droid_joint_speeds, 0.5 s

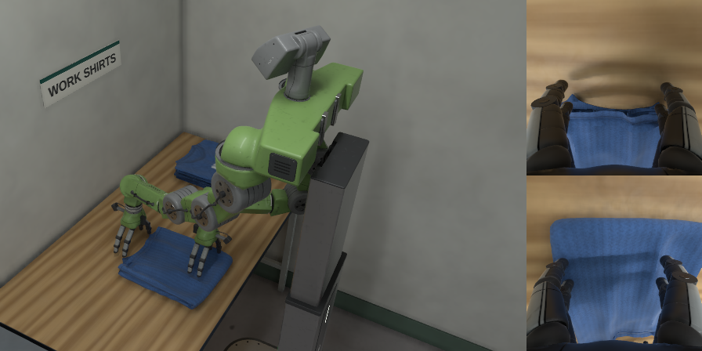R joints -35 -28 26 100 148 115 87, 290 -22 851, -1 12 -99, 0 99 12, 126, tips 18 -74 147, 18 74 147, -18 74 147, -18 -74 147. L joints -24 34 14 28 150 88 -93, 580 -3 828, 5 5 -100, -3 -100 -5, 126, tips 18 74 147, 18 -75 147, -18 -74 147, -18 74 147. Torso joints 829. Base. Camera -308 1131 2195, 27 -76 -59, -91 -40 9

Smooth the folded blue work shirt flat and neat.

[0.01, 0.04, -0.08, -0.06, 0.09, -0.16, 0.06, 0.00, 0.000, 0.000, 0.000, 0.000, 0.000, 0.000, 0.000, 0.000, 0.000, 0.000, 0.000, 0.000, 0.00, 0.08, -0.10, -0.06, 0.03, -0.10, 0.05, 0.00, 0.000, 0.000, 0.000, 0.000, 0.000, 0.000, 0.000, 0.000, 0.000, 0.000, 0.000, 0.000, 0.000, 0.000, 0.000, 0.000]
